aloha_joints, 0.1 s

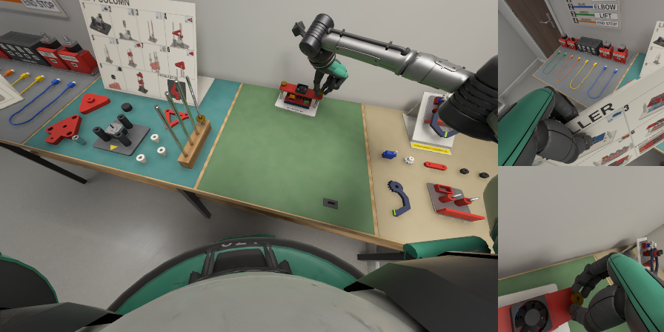R joints 85 41 -87 79 45 -99 110, 596 -316 935, 3 -5 -100, 29 -95 6, 14, tips 14 32 124, 24 60 125, 6 61 124, -10 43 56, -22 42 51. L joints 123 80 -53 65 66 -115 17, 344 626 1323, 7 -27 -96, -79 -60 11, 0, tips 15 -35 124, 21 -48 125, 4 -47 124, -12 -45 121, -27 -48 109. Torso joints 278. Base. Head -6 56. Camera 108 -6 1314, 49 -6 -87, -10 -99 1
[2.146, 1.396, -0.925, 1.139, 1.148, -2.013, 0.304, 0.00, 0.015, -0.035, 0.124, 0.021, -0.048, 0.125, 0.004, -0.047, 0.124, -0.012, -0.045, 0.121, -0.027, -0.048, 0.109, 1.480, 0.718, -1.516, 1.386, 0.789, -1.729, 1.921, 0.14, 0.014, 0.032, 0.124, 0.024, 0.060, 0.125, 0.006, 0.061, 0.124, -0.010, 0.043, 0.056, -0.022, 0.042, 0.051, 0.278, 0.000, 0.000, 0.000, -0.101, 0.971]

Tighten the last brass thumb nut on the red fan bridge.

[2.150, 1.393, -0.924, 1.138, 1.144, -2.018, 0.304, 0.00, 0.015, -0.060, 0.115, 0.019, -0.029, 0.115, 0.005, -0.042, 0.121, -0.012, -0.043, 0.119, -0.027, -0.048, 0.109, 1.483, 0.665, -1.509, 1.304, 0.816, -1.793, 1.988, 0.00, 0.018, 0.046, 0.120, 0.023, 0.053, 0.122, 0.006, 0.057, 0.122, -0.010, 0.042, 0.056, -0.021, 0.041, 0.051, 0.277, 0.000, 0.000, 0.000, -0.101, 0.970]
